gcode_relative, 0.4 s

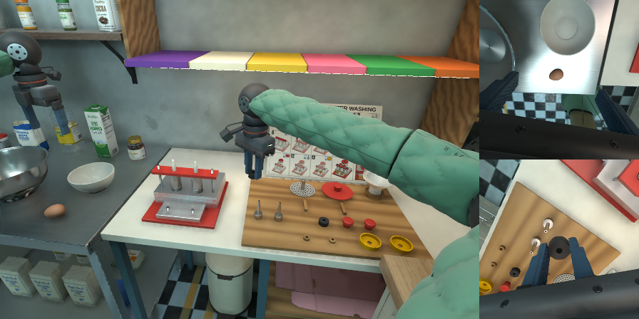R 797 -130 166, 0 0 -100, 51 86 0, 29. L 674 458 269, 0 0 -100, 0 -100 0, 110. Base. Camera 202 -290 551, 83 28 -49, 32 -95 1

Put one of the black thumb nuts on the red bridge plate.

T1 G91 G1 X-8.4 Y92.2 Z25.8 A0.1 B-0.1 C23.0 S18.5
